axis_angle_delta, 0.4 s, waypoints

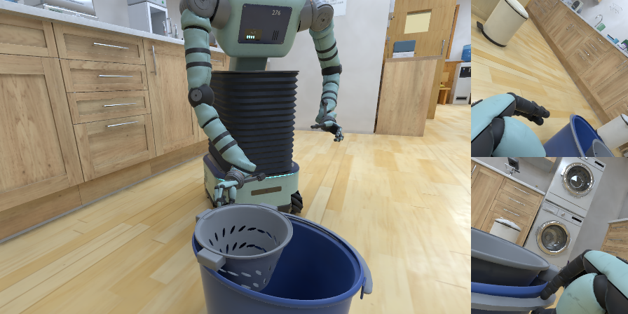R 506 -257 259, 66 -25 -71, 32 -76 56, 5, tips 11 26 104, 13 50 105, 5 37 55. L 350 175 426, 40 -91 -7, -87 -40 28, 81, tips 13 10 103, 18 -89 104, 3 -89 105. Camera 1118 -411 599, -92 29 -28, 30 95 -3

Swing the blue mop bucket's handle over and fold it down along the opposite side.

right position: 0.7 -1.2 2.9; rotation: 0.92 -0.23 0.33 16.1; gripper: 0.0; thumb: 0.2 0.5 -0.1; index: 0.0 -0.2 -0.1; middle: 0.0 0.0 0.1
left position: 0.0 0.0 0.0; rotation: 0.89 0.45 0.04 0.1
